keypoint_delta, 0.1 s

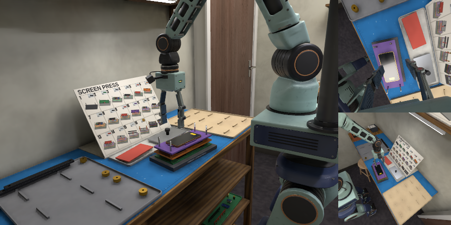R -4 286 883, -1 100 0, -73 0 68, 74. Base. Camera 430, -1 28 96, 100 5 0

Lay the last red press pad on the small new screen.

R443496505507501499494501500
